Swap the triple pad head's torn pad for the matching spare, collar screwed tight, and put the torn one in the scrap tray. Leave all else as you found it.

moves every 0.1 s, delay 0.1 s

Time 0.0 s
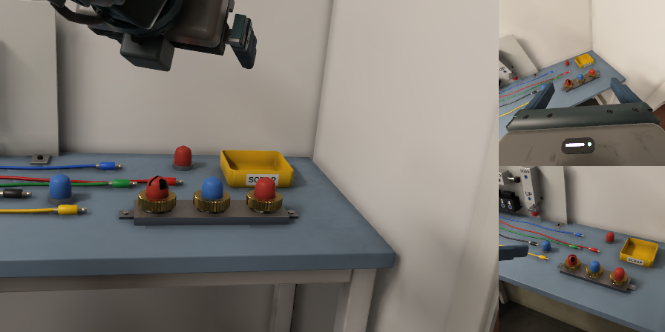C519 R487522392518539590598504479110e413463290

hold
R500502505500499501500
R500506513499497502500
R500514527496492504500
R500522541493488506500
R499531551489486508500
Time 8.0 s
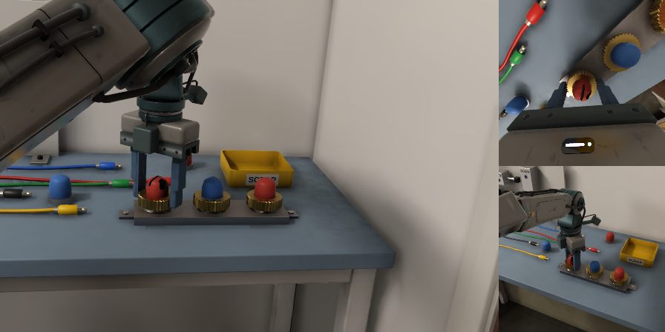C519 R472589455500600500593500462058e478514369

R500500500500482501517
R500500500500493501500
hold
hold
R500500500500500500500
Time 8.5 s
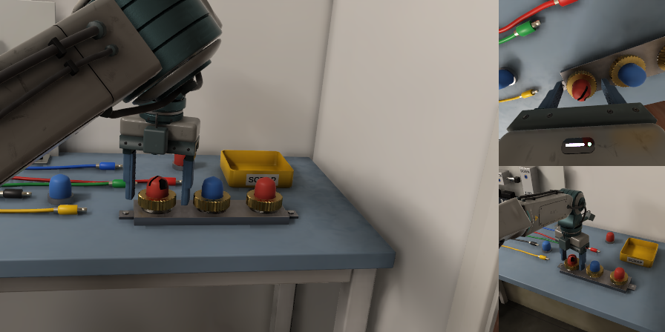C519 R473589455500600500600500494075e480516369

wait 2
R499500500500506500500
R500500500500515500500
R500500500500532499500
R500500500500547499500
R499499500500555500500
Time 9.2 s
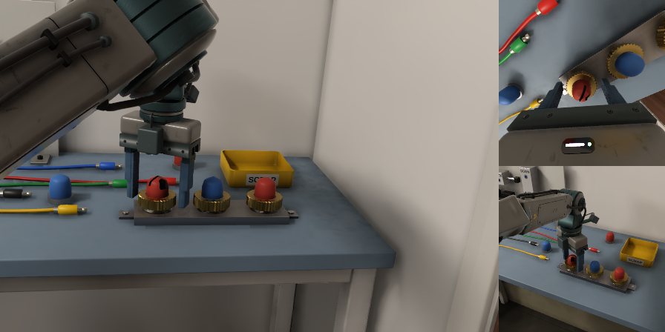C519 R473589455500600500593500463075e479515369

R500499499500558500500
R500500500500559499500e491492501
R500500500500559499500
R500500500500559500500
R500499500499559500500
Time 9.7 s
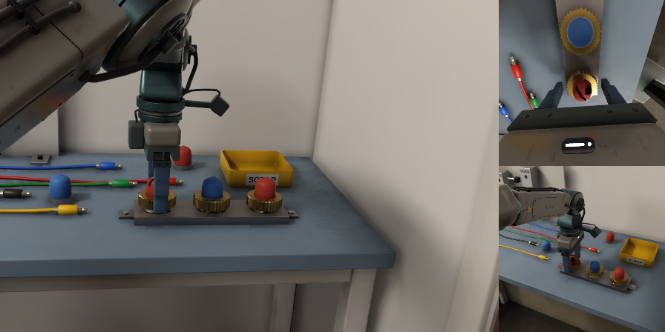C519 R472589455500600500514500401075e474510370

R500500500499559500500
R500500500500558499500
R500500499500558499500
R500499500500559500500e489494502
R500500500500559500500
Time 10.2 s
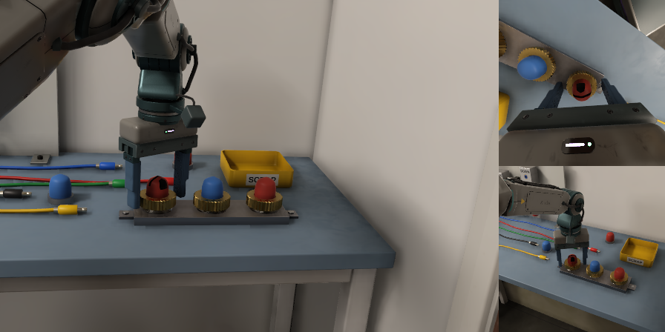C519 R472589455500600500421500439075e467506371

R501500500499559500500
R500499500499558500500
R500500500500559499500
R500500499500559499500e489496503
R500500500500559500500
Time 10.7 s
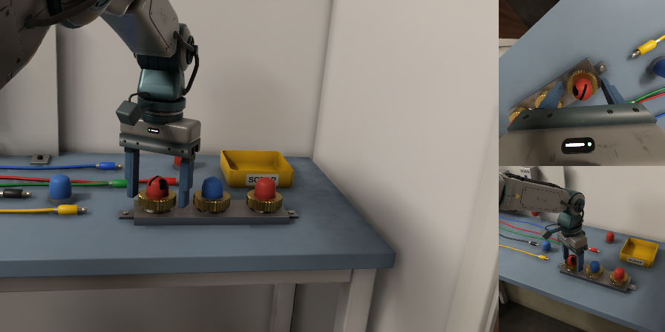C519 R472589455500600500408500539075e460503373

R501500500500558500500
R500500500500558499500
R499500500499559499500
R500500500500559500500
R500500500500559500500
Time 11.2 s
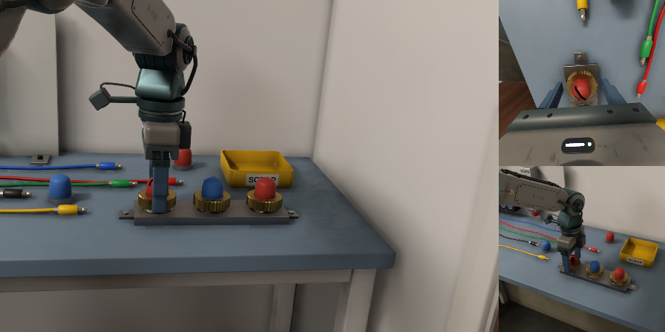C519 R472589455500600500489500599075e453502375

R500499499500559500500
R500500500500558499500
R501500500500558499500e489500504
R500500500500559500500
R500500500500558500500
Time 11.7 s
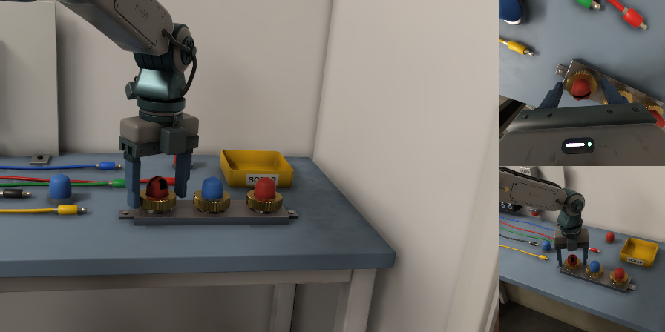C519 R472589455500600500581500558075e446501377

R500500500499554499500
R500500500499547499500
R500500500500532500500
R500500500501518500460
R500500500500507500460
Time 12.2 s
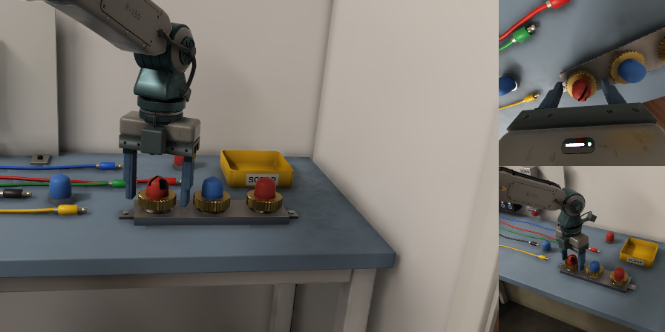C519 R472589455500600500599500483075e440502379

R500500500500502500460
R501500500500500500490
R501500500500500500490
R500500500500499500490
hold
hold
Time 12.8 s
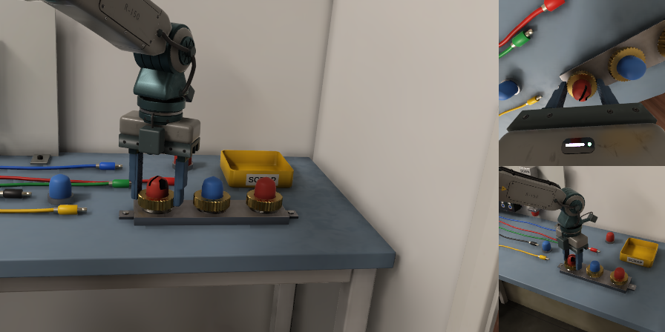C519 R472589455500600500598500479057e440502379

hold
hold
R501500500500494500500
R501500500500485500500
R501500500500468500500
R501500499500453500500
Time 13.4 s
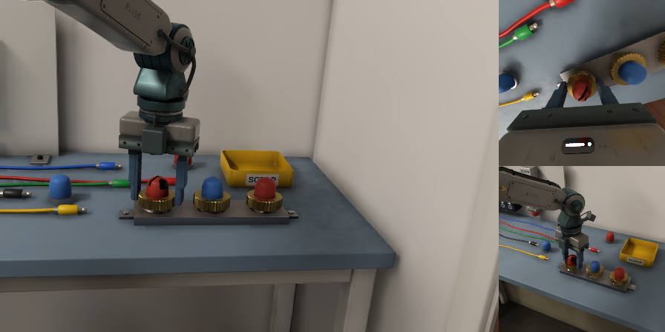C519 R472589455500600500600500494057e440502379

R501500499500445500500
R501500500500442501500e517498494
R501500500500441501500
R501500500500441501500
R501500500500442501500
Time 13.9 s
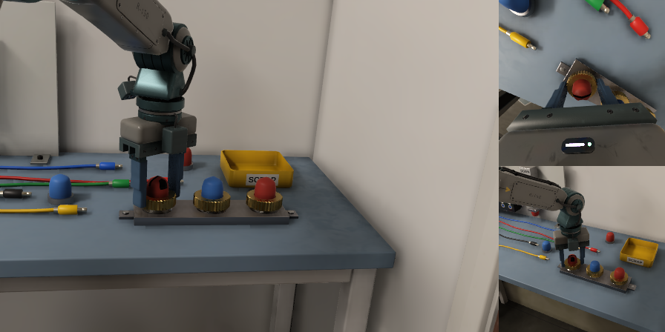C519 R472589455500600500558500581057e447501377

R501500500500442501500
R501500500500441501500
R501500500500441500500
R501500500500441500500
R501500500500441501500e517504495
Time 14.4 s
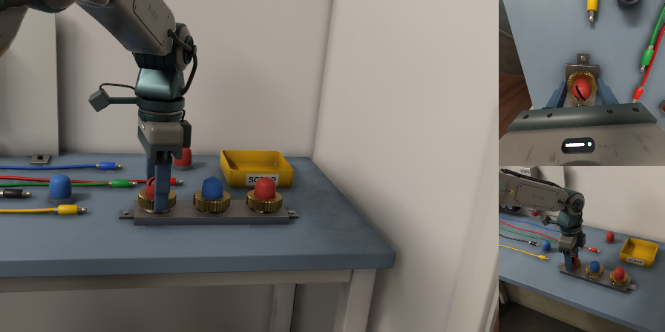C519 R472589455500600500458500591057e454501375

R501500500500441501500
R501500501500441501500
R501500501501441501500
R501500501501441501500
R500500501501441501500
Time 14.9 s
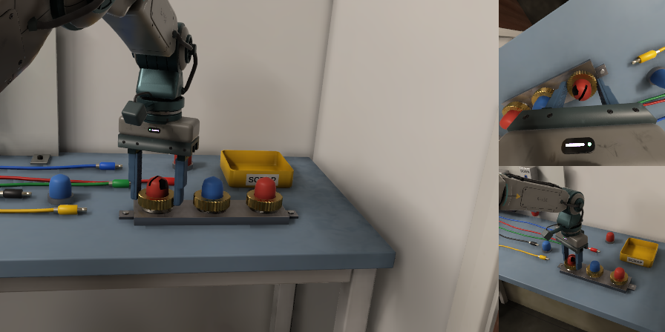C519 R472589455501600500400501507057e461503373

R500500501500442501500
R500500501500442501500e516509496
R500500501500441502500
R500500501500441502500
R500500500500441501500
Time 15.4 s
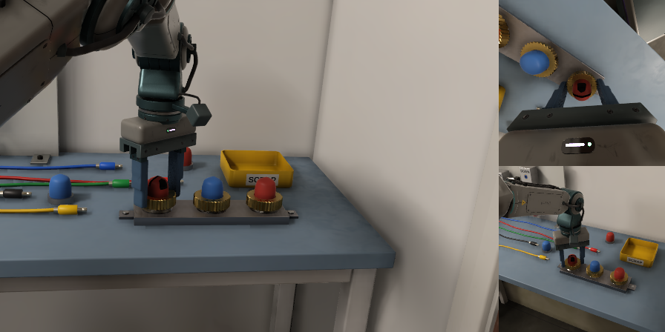C519 R472589455501600500445501417057e468506371

R500500500500441501500
R500500500500441501500
R500500500500441500500
R500500500500441500500e512511499
R500500500500441500500
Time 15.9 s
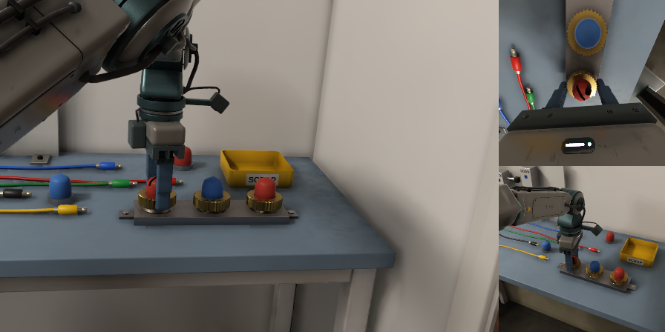C519 R472589455500600500546500411057e474510370

R500500500500442501500
R500500500500446501500
R500500500500453501500
R500500500500468501500
R500500500500482501517
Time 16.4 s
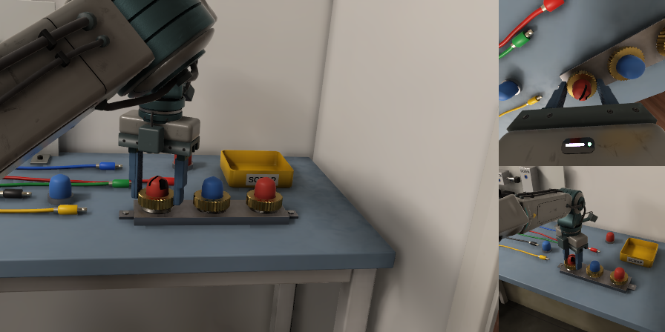C519 R472589455500600500599499484057e479515369

hold
R500500500500498501500
hold
hold
hold
R499500500500506500500
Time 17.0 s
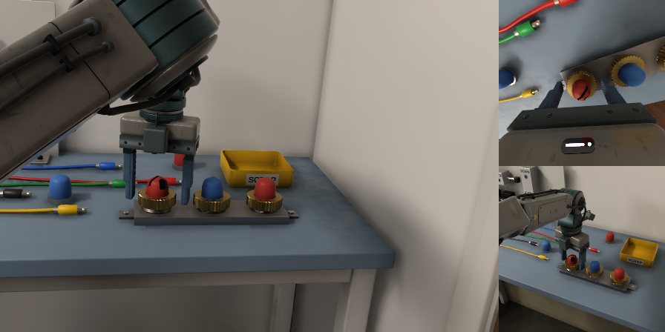C519 R473589455500600500600500494074e479516369

R499500500500515500500
R500499500500532499500e498497500
R501499500500547499500
R500500500500555500500
R499500500500558500500
